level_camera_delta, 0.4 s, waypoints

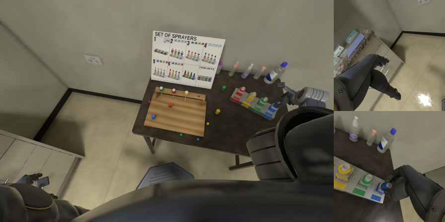R 619 639 386, 0 100 0, 67 0 74, 14, tips 14 32 124, 24 61 125, 6 61 125, -10 40 59, -21 40 53. L -453 578 -13, 0 100 0, 79 0 -61, 96, tips 15 12 123, 21 -106 124, 4 -106 125, -13 -107 122, -28 -104 102. Base. Camera 743, 0 88 47, 100 0 0

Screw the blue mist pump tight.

R500501501500587500487t503521493i498488496m500490496r500501498l500501498 L500500500 B500500500
